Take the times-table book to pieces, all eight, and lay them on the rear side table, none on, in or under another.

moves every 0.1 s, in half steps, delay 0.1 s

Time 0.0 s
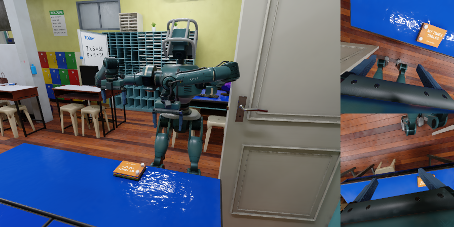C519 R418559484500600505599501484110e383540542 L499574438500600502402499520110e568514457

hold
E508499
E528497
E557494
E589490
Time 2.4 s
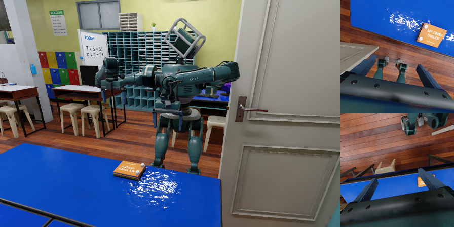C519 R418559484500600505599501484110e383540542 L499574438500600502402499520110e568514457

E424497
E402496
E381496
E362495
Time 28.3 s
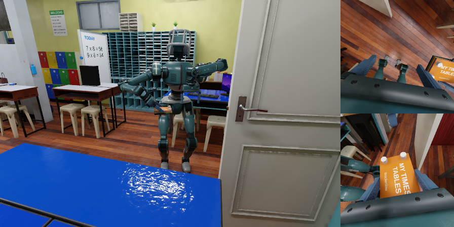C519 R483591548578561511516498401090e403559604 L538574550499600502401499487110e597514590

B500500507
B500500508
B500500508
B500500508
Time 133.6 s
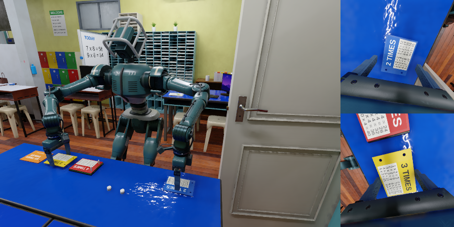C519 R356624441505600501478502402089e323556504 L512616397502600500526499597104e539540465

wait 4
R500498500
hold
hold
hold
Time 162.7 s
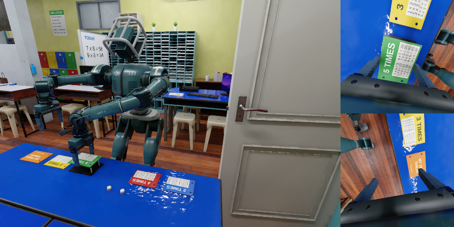C519 R333589472505600500478501402110e302540537 L398613427502600500526500596089e467544447

hold
hold
L512498497
L526496494
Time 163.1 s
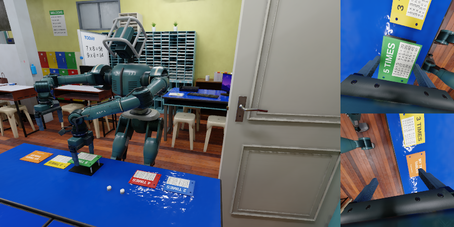C519 R333589472505600500478501402110e302540537 L398613426502600500526500596089e467544447

L542494491502498499500
L554494488
L564496486e562488491
L569500484e565488494
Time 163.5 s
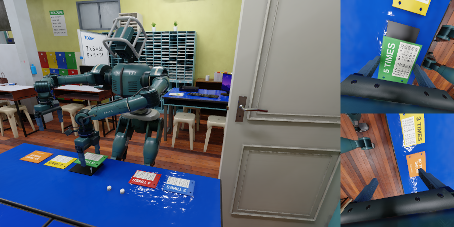C519 R333589472505600500478501402110e302540537 L408612424502600500525499597089e475543445

L571506483e559494497
L569512484
L567514485
L564514486
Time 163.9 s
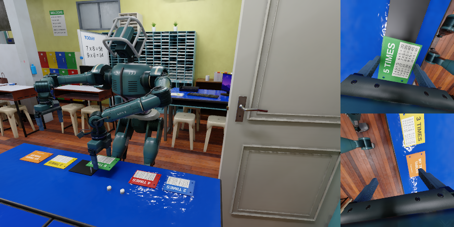C519 R333589472505600500478501402110e302540537 L424613420502600500525499597089e489542444

L547520489
L532526493
L522530495
L517530495
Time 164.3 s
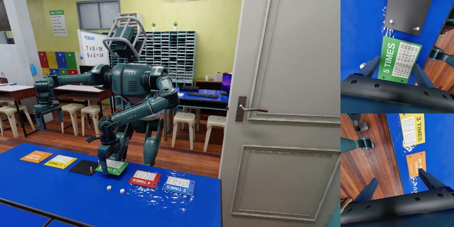C519 R333589472505600500478501402110e302540537 L433618418503600501525499597089e498544445

L515524494
L511516495
hold
hold
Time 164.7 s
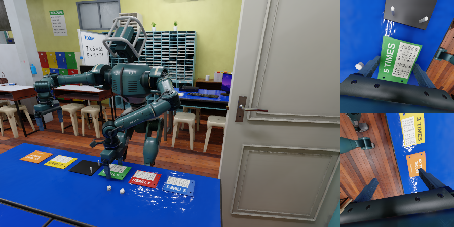C519 R333589472505600500478501402110e302540537 L436623417503600501525499597089e500546446

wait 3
L500500500
L500502500
L500504500
L500504500
L500504500
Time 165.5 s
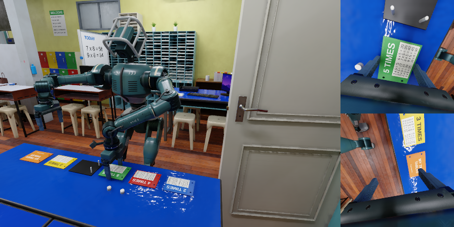C519 R333589472505600500478501402110e302540537 L436623417503600501525499597089e500547446

L500504500
L500504500
hold
L500502500498500501500
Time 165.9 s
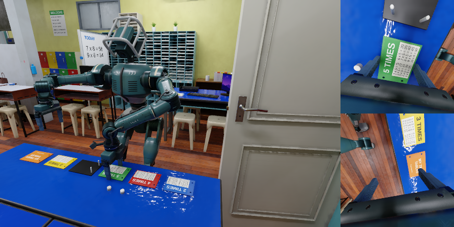C519 R333589472505600500478501402110e302540537 L436624417503600501525499597089e499547446

L500504500
hold
L500502500
hold
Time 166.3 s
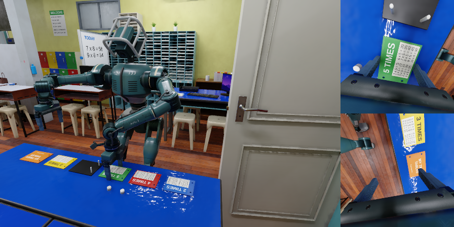C519 R333589472505600500478501402110e302540537 L436625417502600500525499597089e500547446

hold
L500502500500500500521
hold
hold
hold
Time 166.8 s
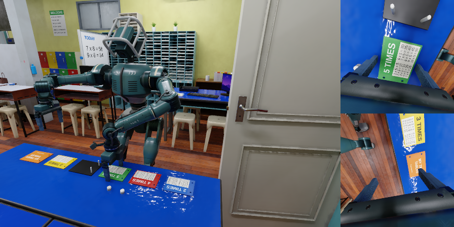C519 R333589472505600500478501402110e302540537 L436625417502600500525499597107e499547446

hold
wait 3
L500494500
L502484499e504486498
L502472499e506480498
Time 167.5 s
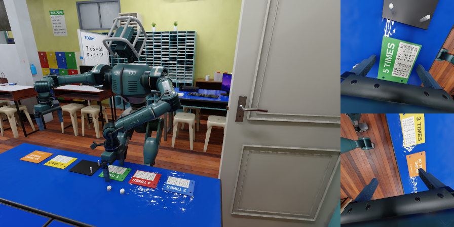C519 R333589472505600500478501402110e302540537 L436624417502600500526499597110e500547446

L500464500e508478499
L500460500
L502458504
L507450512
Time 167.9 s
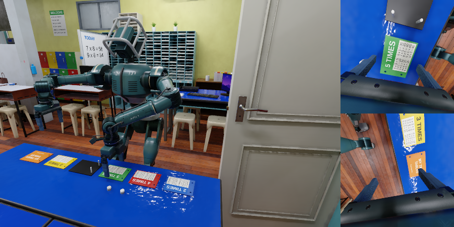C519 R333589472505600500478501402110e302540537 L436617417502600500526500597110e501543446

L510440519
L515438524
L515436526
L515436526e523464508
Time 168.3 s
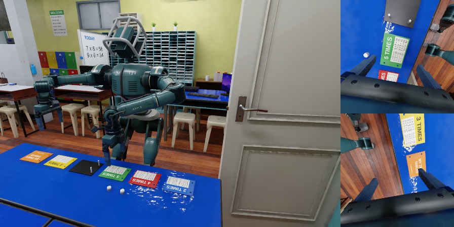C519 R333589472505600500478501402110e302540537 L438604421502600500526500597110e507537447

Re499500503 L513436525
L513434527
L515436526
L516438522
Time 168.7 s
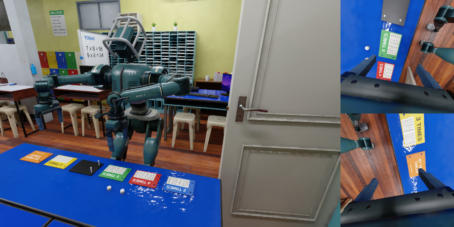C519 R333589472505600500478501402110e302540537 L442590427502600500525500597110e512528449

L515436520
L514436522
L514440522
L511452517
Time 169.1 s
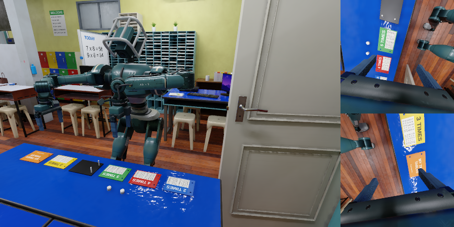C519 R333589472505600500478501402110e302540537 L445575432502600500525500597110e517523451

L507464512
L502480506
hold
hold
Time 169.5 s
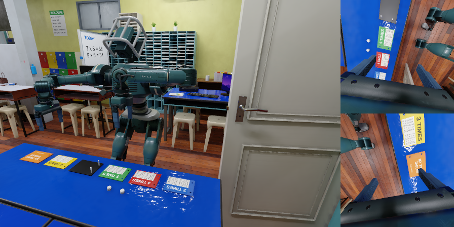C519 R333589472505600500478501402110e302540537 L447567435502600500525500597110e519520453

hold
hold
hold
hold
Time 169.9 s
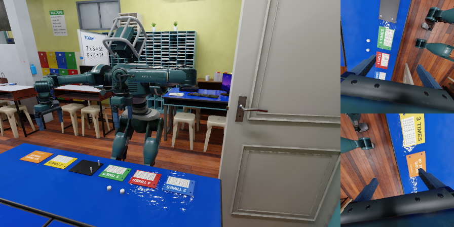C519 R333589472505600500478501402110e302540537 L447567435502600500525499597110e519520453

hold
hold
hold
hold
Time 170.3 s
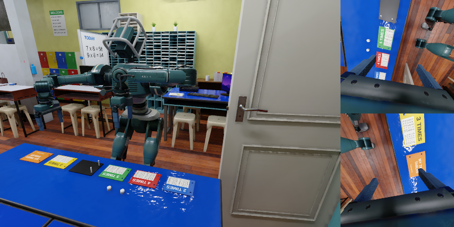C519 R333589472505600500478501402110e302540537 L447567435502600500525499597110e519520453

done
